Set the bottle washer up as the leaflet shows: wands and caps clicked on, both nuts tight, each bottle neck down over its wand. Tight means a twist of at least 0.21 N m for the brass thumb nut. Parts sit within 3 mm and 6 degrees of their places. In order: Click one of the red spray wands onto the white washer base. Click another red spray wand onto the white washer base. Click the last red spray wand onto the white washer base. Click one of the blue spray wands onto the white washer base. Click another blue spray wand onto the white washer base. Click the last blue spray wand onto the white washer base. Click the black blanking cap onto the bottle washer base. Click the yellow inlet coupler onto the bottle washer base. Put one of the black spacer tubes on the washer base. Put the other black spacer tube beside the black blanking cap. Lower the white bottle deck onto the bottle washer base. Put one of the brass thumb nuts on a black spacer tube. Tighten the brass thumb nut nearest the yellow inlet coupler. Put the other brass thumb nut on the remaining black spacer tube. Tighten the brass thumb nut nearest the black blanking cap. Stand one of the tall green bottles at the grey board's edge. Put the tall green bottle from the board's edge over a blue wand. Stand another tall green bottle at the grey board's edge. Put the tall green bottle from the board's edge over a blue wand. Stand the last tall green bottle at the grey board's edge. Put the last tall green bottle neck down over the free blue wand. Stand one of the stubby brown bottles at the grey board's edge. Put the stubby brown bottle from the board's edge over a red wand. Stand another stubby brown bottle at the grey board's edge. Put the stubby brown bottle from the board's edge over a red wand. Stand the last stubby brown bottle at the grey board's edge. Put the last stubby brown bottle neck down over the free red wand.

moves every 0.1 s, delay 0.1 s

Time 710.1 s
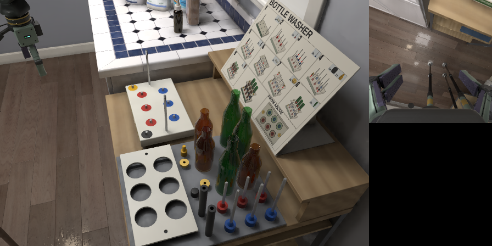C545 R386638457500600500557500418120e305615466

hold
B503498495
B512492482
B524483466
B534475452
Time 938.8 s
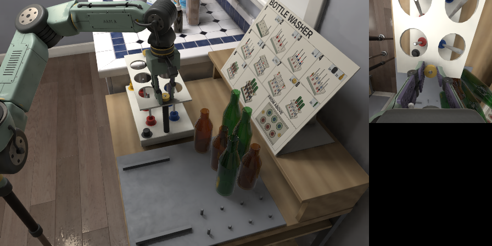C545 R490644430499600500598501521027e404602449

R501500500500552500500
R501500499500553500493e506514504
R500500499500553500504e500503501
R500500499500553500500e500500500
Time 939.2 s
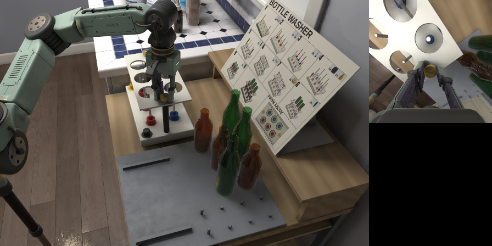C545 R490645430500600500582500443027e406607451

R500500499500552500500e500499500
R500500499500552500500e498499500
R500500500500552500500e500501500
R500500500500552500500e499498499
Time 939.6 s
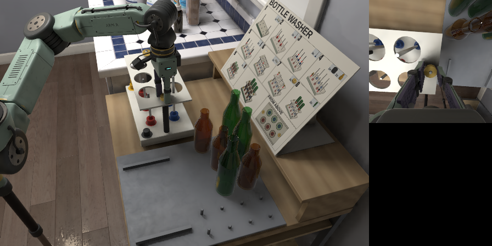C545 R490645430500600501517500402027e406607451

R500500500500554500500e501503501
R500500500500552500500e500502501
R500500501500552500500e499499500
R499500501500552500500e500501500
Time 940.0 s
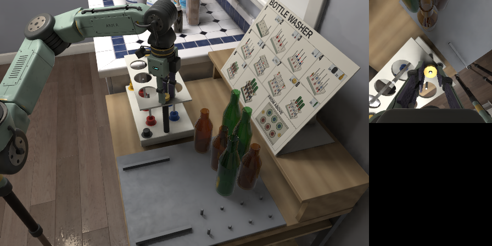C545 R490645429500600500441500419027e406607451

R499500501500553500500e499497499
R500500501500552500500e501501500
R500500501500554500500e501497499
R500500502500553500500e501500500
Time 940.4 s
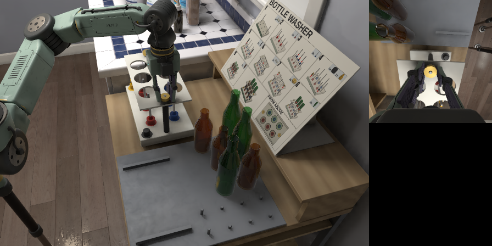C545 R490645429500600500400500498027e405607451

R500501502501553500500e500499500
R501500502501552500500e500498499
R501500502500553500500e501501500
R501500502500553500500e500497499
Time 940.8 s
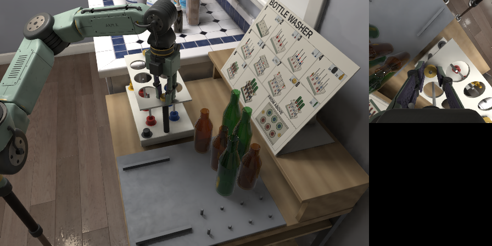C545 R490645429500600499422500563027e406607451

R501500502501553500500e501500500
R501500501501552499500
R502501501500549499500e506516504
R502501501500531500500
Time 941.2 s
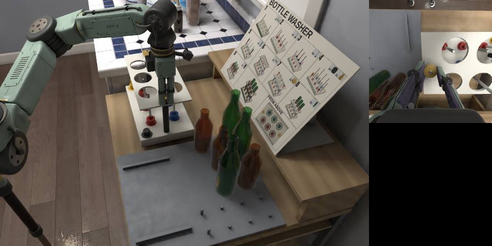C545 R490645430500600500490500599027e407611452

R502501501500510500500
hold
hold
R500500500500500500500
hold
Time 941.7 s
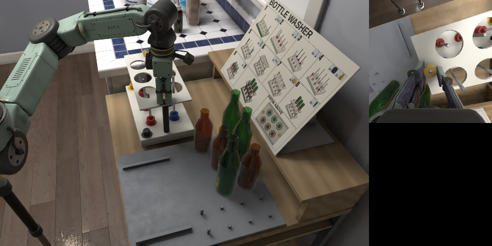C545 R490645430499600500500500600027e407611452

hold
hold
R501500500500500500515
R501500500500500500510
hold
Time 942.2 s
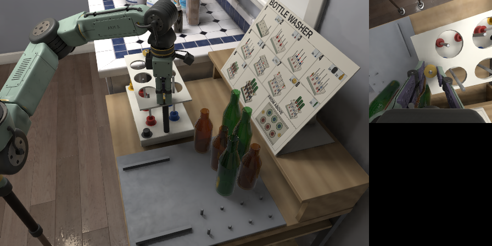C545 R490645430499600500500500600032e408611452

hold
R500500500500491500500e493489498
R500500500500470499500e489475494
R500500500500454499500e490475493
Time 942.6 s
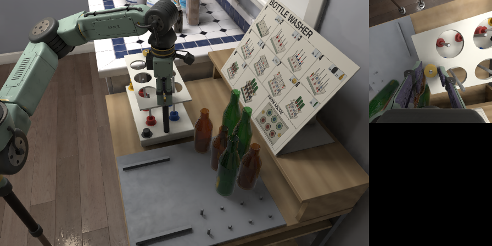C545 R490645430499600500488500599037e405606451

R500500500500448500500e495487496
R500500500500447500500
R500500500500447500500e495486495
R500500500500447500500
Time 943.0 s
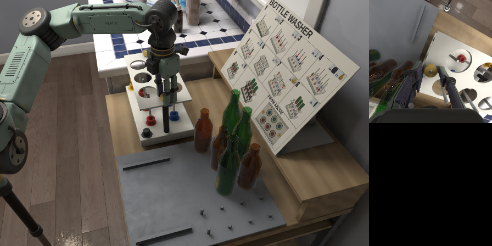C545 R490645430500600500421500561037e403600448

R500499500500448500500e498492497
R500500501500447500500e500502501
R500500500500447499500
R500500500500448500500e500502501
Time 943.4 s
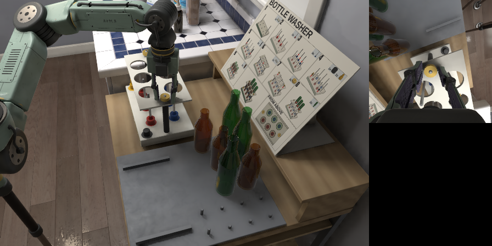C545 R490645430500600500403500476037e403598448

R500499500500448500500
R501500500500447500500e501503501
R500500500500448500500
R500501500500448500500e500501500
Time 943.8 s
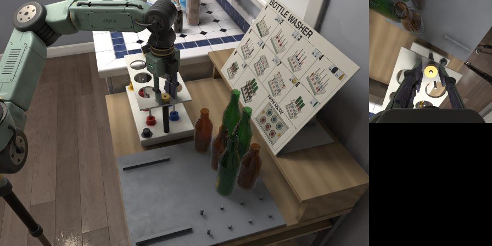C545 R490645430500600500441500419037e403598448

R500500500500447500500
R500500500500448500500e501503501
R500499500500448500500
R500500500500448500500e501502501
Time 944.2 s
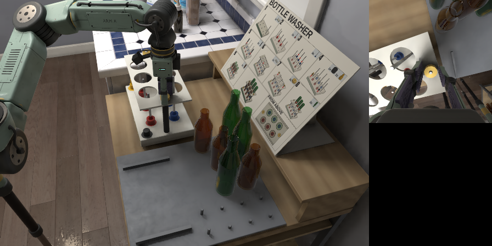C545 R490645430500600500527500404037e403598448

R500500500500447500500
R500500500500447500500e500504502
R500500501500448500500
R500500500500447500500e499499500
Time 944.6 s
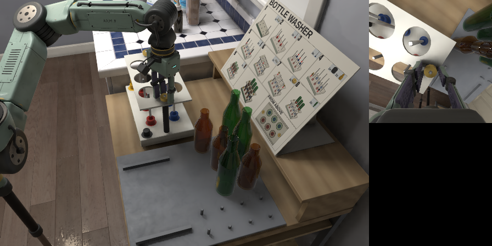C545 R490645430500600500583500445037e403599448

R500500500500447500500e499498499
R500500500500448500500e500501500
R500500500500447500500e499500500
R500500500500448500500
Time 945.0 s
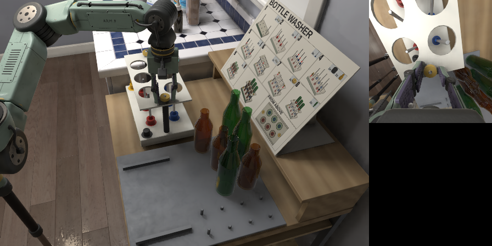C545 R490645430499600500598501522037e403598448

R500500500500448500500e499497499
R500500500500456500500e500500500
R500500500500476500500
R500500500
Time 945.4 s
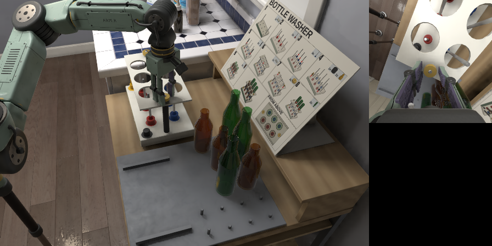C545 R490645430500600500561501579037e403597447

hold
hold
R500500500500522500484
R499500500500545500500
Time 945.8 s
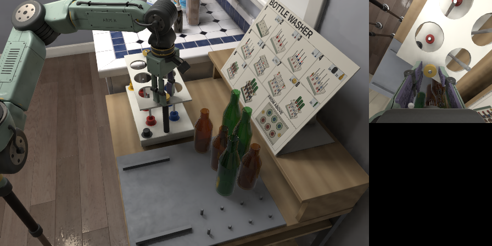C545 R490645430500600500563500578037e403598448

R500500500500553500500e505519507
R501500500500552500500
R500500499500552500500e506516505
R500501499500553500500e503512504
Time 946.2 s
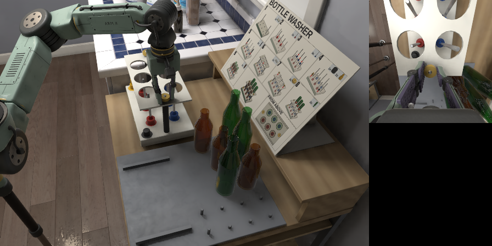C545 R490645430500600500600500510027e405606451

R500501499500553500493e501500500
R499501499500554500504e500503501
R499500499500553500500e498499500
R498500499500552501500e499499500
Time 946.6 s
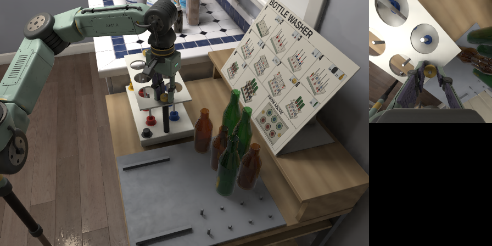C545 R490645430500600501575500434027e406607451

R498500500500552501500e499497499
R498499500500553501500e499497499
R498499500500553501500e502501500
R499500500500552501500e500497499
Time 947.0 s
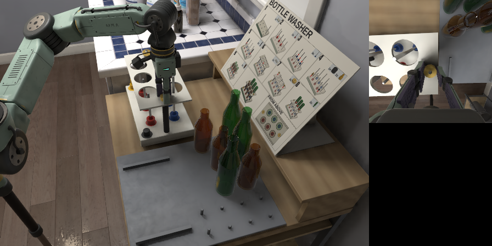C545 R490645429500600500495500400027e406607451

R499500500500552500500e501501500
R499500501500552500500e499499500
R499500501500552500500e500500500
R500500501500553500500e501504501
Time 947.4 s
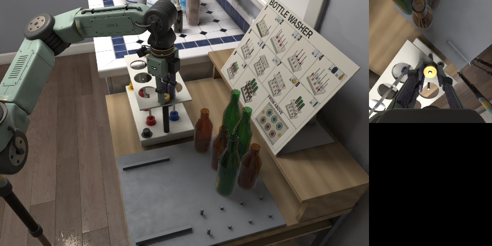C545 R490645429500600500431500427027e405607451

R500500501500552500500e500500500
R500500501500553500500e501500500
R500500502501554500500e499497499
R501500502501553500500e500500500
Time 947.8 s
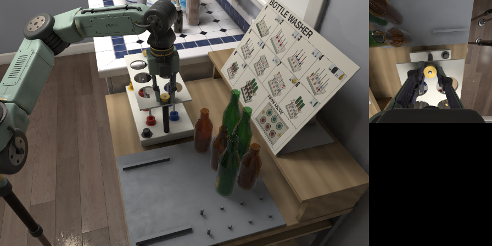C545 R490645429500600500401500510027e405607451

R501500502500551500500e500499500
R501500502500552500500e500497499
R501500501500553500500e500501500
R501500501500553500500e498499500
